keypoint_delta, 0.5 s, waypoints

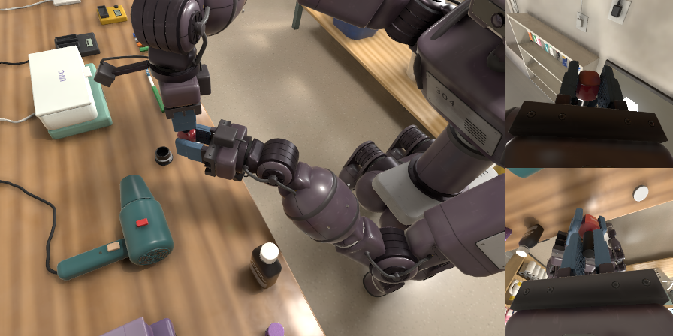R -90 396 380, 0 100 0, -28 0 96, 16. L -90 453 380, -97 0 26, -26 0 -97, 29. Camera 633, 6 81 58, 100 -7 0

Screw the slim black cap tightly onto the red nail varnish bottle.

R500499503476500520524500479 L501500500508500527493500472
